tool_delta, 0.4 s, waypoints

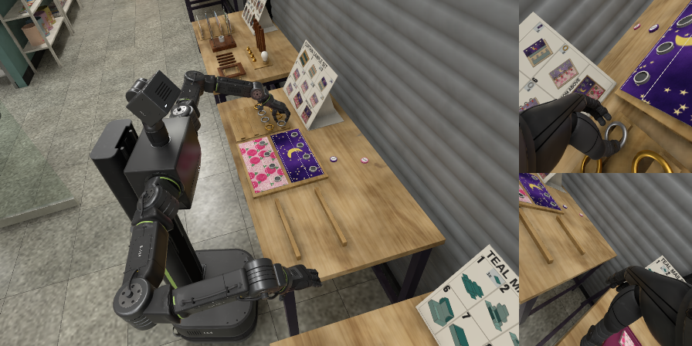R -11 867 441, 0 100 0, 85 0 53, 81, tips 13 -10 103, 18 89 104, 3 89 105, -11 90 102, -24 88 86. L -23 1040 1426, 2 100 0, -100 2 -2, 32, tips 13 -17 104, 20 -62 105, 5 -62 105, -8 -34 56, -18 -33 51. Base. Camera 1065, -9 70 71, 99 13 0

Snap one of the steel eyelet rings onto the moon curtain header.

R500500500 L499501519500500500522t500512500i500490500m500490500r500500500l500500500 B500500500
